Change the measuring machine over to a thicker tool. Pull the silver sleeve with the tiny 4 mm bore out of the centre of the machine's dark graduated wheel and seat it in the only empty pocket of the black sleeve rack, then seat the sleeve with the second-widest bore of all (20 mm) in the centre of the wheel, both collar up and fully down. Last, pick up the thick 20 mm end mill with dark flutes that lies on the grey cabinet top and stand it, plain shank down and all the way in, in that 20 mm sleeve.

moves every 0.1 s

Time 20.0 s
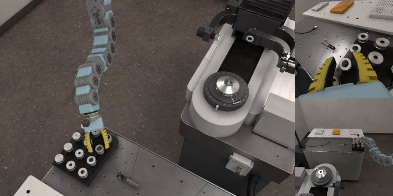C555 R451774374520562424403500475050e447748478

R500510500
R500507501
R500504500
hold
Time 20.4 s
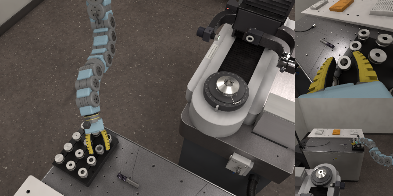C555 R451778374520562424403500475050e447749479

hold
R500499500501500500460
R500500500501500500460
R500500500500500500460
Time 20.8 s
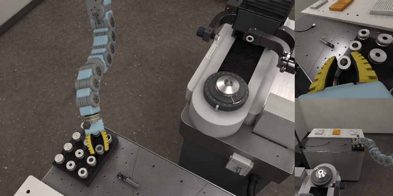C555 R451778374520562424403500475037e447749478

R500500501500500500490
R500500500500500500490
R500493500500500500490
R500485500500500500490
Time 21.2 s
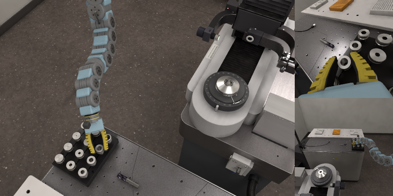C555 R451777374520562424403500475035e447749478

R500476498500500500490e497491495
R500472499500499500490
R500471499
R500472499
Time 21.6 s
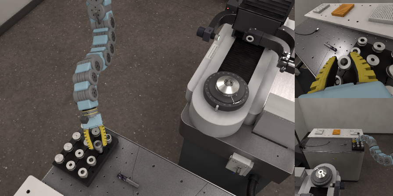C555 R451767374520562424403500474035e447745477

R500478499
R500486499
R499492499
hold
